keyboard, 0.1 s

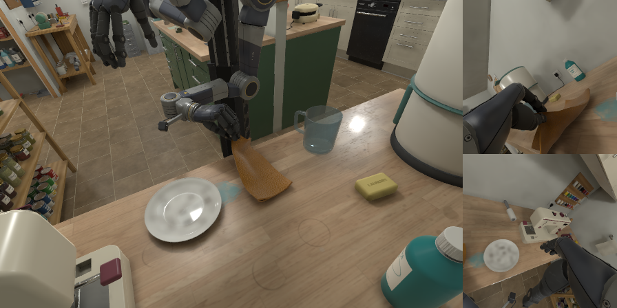R -209 121 495, 0 100 0, -33 0 -94, 96, tips 15 -12 123, 21 106 124, 4 106 125, -13 107 122, -28 104 102. L -35 396 542, 65 68 -34, -58 74 34, 0, tips 13 -38 125, 21 -52 126, 9 -55 128, -11 -43 119, -28 -49 109. Camera 487, -7 65 76, 99 10 0

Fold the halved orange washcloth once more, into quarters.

L> a5 f6 w2 x1
